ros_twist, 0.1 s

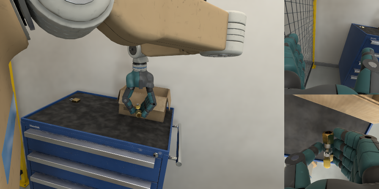R 342 -598 1070, 0 -13 -99, -48 -87 12, 25, tips 0 -36 183, 43 15 183, 14 15 183, -14 15 183, -43 15 183. L 563 334 996, 70 -71 -7, -69 -70 18, 156, tips 0 97 180, 43 -93 183, 14 -93 183, -14 -93 183, -43 -93 183. Camera -247 -195 1381, 78 -54 -32, -53 -84 11

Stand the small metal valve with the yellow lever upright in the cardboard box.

right_twist: {linear: {x: 0.084, y: -0.081, z: 0.180}, angular: {x: -0.10, y: -0.26, z: -0.31}}
right_gripper: {position: 0.010}
right_thumb: {thumb_x: 0.000, thumb_y: 0.000, thumb_z: 0.000}
right_index: {index_x: 0.000, index_y: 0.000, index_z: 0.000}
right_middle: {middle_x: 0.000, middle_y: 0.000, middle_z: 0.000}
right_ring: {ring_x: 0.000, ring_y: 0.000, ring_z: 0.000}
right_little: {little_x: 0.000, little_y: 0.000, little_z: 0.000}
left_twist: {linear: {x: 0.000, y: 0.000, z: 0.000}, angular: {x: 0.00, y: 0.00, z: 0.00}}
left_gripper: {position: 0.156}
left_thumb: {thumb_x: 0.000, thumb_y: 0.000, thumb_z: 0.000}
left_index: {index_x: 0.000, index_y: 0.000, index_z: 0.000}
left_middle: {middle_x: 0.000, middle_y: 0.000, middle_z: 0.000}
left_ring: {ring_x: 0.000, ring_y: 0.000, ring_z: 0.000}
left_little: {little_x: 0.000, little_y: 0.000, little_z: 0.000}
